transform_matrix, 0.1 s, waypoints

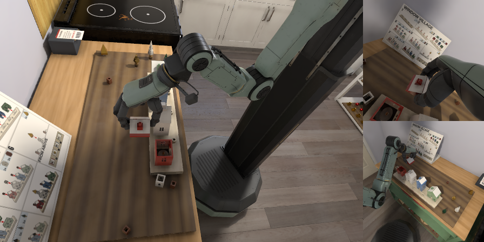R 617 -35 182, 5 4 -100, 92 -38 3, 53, tips 20 17 149, 31 90 150, 8 90 150, -14 52 68. Base. Camera 765 324 695, -41 -47 -78, -86 49 15
matrix: 0.382 0.923 0.046 0.617 0.923 -0.383 0.037 -0.035 0.052 0.028 -0.998 0.182; gripper: 0.053; thumb: 0.020 0.017 0.149; index: 0.031 0.090 0.150; middle: 0.008 0.090 0.150; ring: -0.014 0.052 0.068
base: 0.000 0.000 0.000

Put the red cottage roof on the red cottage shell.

matrix: 0.331 0.943 0.038 0.601 0.942 -0.332 0.048 -0.017 0.058 0.020 -0.998 0.181; gripper: 0.039; thumb: 0.020 0.028 0.148; index: 0.030 0.085 0.150; middle: 0.008 0.083 0.149
